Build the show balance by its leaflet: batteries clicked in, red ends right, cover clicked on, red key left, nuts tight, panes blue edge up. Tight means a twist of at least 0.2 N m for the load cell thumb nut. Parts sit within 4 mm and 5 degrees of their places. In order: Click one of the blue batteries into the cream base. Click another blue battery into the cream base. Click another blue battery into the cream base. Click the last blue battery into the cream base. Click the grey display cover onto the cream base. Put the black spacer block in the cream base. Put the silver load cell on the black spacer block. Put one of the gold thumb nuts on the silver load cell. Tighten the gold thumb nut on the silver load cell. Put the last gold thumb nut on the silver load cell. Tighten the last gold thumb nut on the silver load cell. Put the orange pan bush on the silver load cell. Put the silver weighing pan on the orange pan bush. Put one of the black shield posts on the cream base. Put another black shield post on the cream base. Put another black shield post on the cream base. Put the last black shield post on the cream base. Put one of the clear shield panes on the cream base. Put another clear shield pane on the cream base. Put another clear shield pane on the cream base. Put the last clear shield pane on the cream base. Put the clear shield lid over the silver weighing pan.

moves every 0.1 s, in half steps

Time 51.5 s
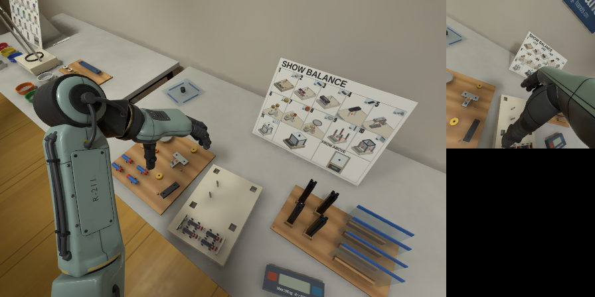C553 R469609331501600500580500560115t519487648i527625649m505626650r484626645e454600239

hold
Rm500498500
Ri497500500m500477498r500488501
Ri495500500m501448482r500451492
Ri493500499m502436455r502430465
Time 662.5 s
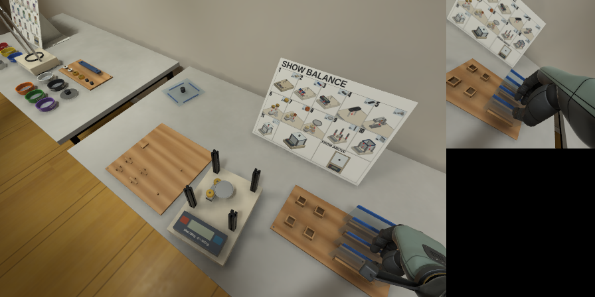C553 R584634273501600501560499580015t520540648i530575650m508574649r487549579e493598213

Rt500504499i500498499m500498499r500500498
Rt500498500i500501500m500500501r500499500
Rt500498501m500501501
Rt500502500i500499500m500499500r499500500
Rt501509498i500496499m500496498r500500497
Rt501512497i499494499m500495498r500500496
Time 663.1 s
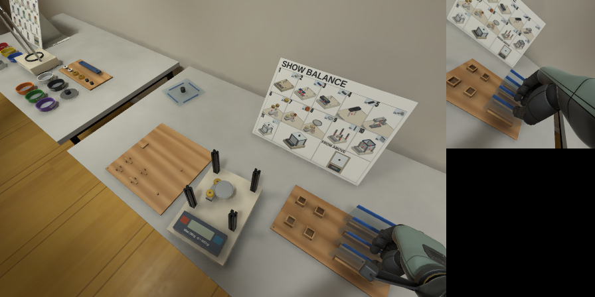C553 R584634273501600501560499580007t520546647i530572649m508572649r486548577e493598213

Rt499496501i500501501m500500501r500500502
Ri501502501
Rt499491502m500503501
Rt500493500i500503500m500504500
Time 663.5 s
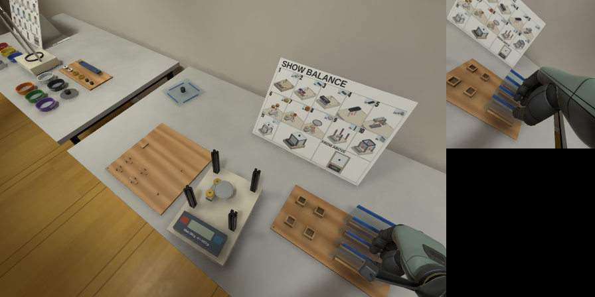C553 R584634273501600501560499580014t519540648i531573650m508573650r486548580e493598213

R498502499t500496500
R498504499
R499506497
R499508497
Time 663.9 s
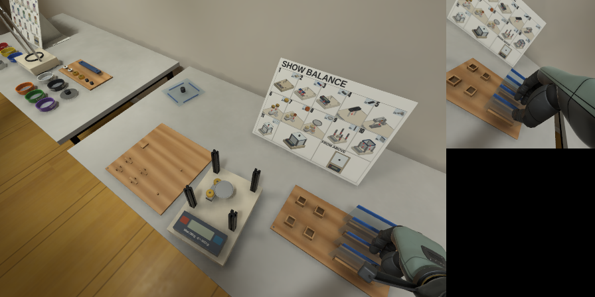C553 R584635273501600501560499580020t519537648i530576650m508576650r486548580e493598212

R498510499
R499510502
R499510502
R500510500
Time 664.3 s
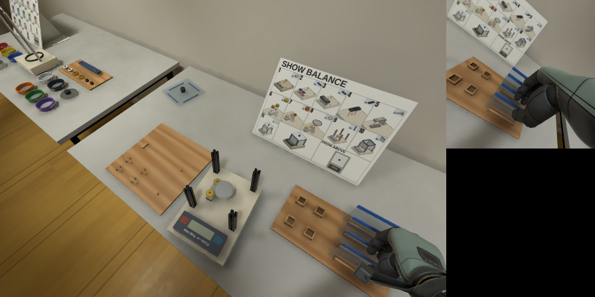C553 R584638273501600500560499580020t519536648i530576650m508576650r486548580e492599212

R500512500
R500512500
R500512500
R500510500
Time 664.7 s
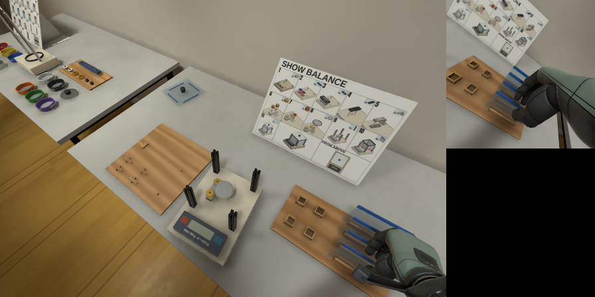C553 R584639273501600501559499580020t519536648i530576650m508575649r486548580e492599212

R500500500
Rm500501501
R500500500
hold
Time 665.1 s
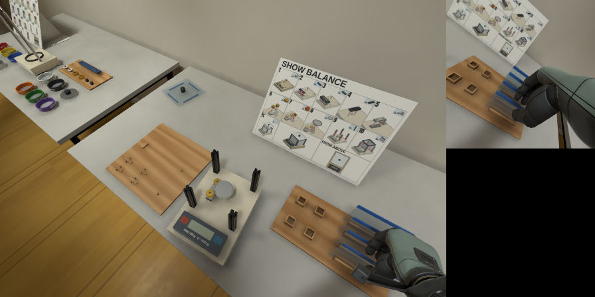C553 R584639273501600501560499580020t519536648i530576650m508576650r486548580e492599212

hold
hold
R500494500
R500486500
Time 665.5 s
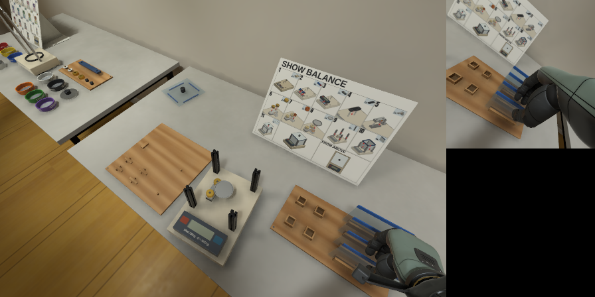C553 R584639273501600501560499580021t519536648i530576650m508576650r486548580e492599212

R502478501
R504474505t500501500i500499500m500498500
R512478515t500502500i501500500m500498499
R519488526t501506499i500498500m500497499r500500498
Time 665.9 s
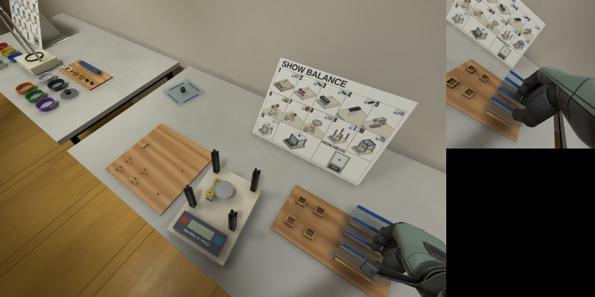C553 R585634275501600501560499580018t519538648i531575650m508575650r486548580e494598213

R525494535t500499500i500501500m500499500r501500500
R528498537t500503500i499499500m500498500r500500499
R530500538t500498500i500499500m500501500r500500501
R530500538500500500500t500502500m500499500r500501500
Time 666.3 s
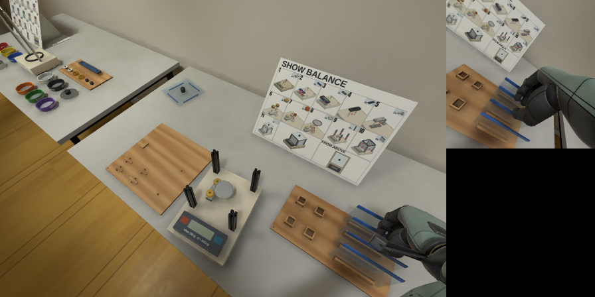C553 R592634284500600500559500580015t520539648i530574650m508574649r486548579e501594218

R530498538t500498500m500501500r500500501
R529498540
R527498539500498500500
R527498539
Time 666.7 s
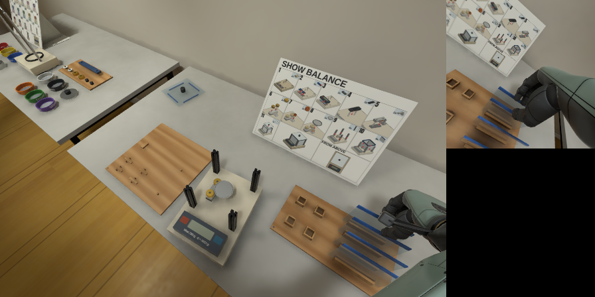C553 R597633291500600500559501581017t519538648i531574650m508574649r486548580e509588224

R524500532
R518502524
R510506514
R503508507
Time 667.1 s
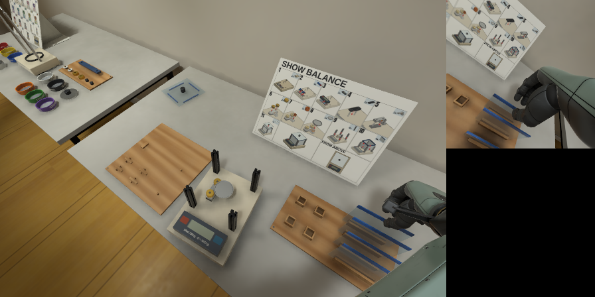C553 R602634297500600500559501581017t519538648i531574650m508574649r486548580e513584228

hold
hold
R500500500
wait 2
R500504500
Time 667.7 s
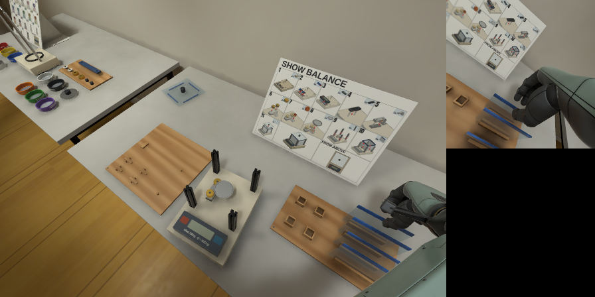C553 R602635297500600500559500581017t519538648i531574650m508574649r486548580e513584228

R503506499
R503508499
R503510499
R500512500
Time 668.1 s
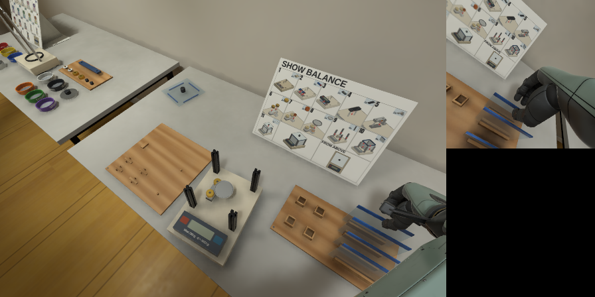C553 R602637297500600500559500581017t519538648i531574650m508574649r486548580e513584228

R500510500
R499512502
R500512500
R500512500
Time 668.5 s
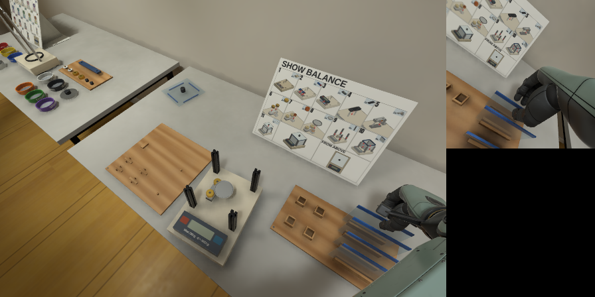C553 R602639297500600500559500581017t519538648i531574650m508574649r486548580e513584228

R500512500
R500510500
R500510500
R500508500
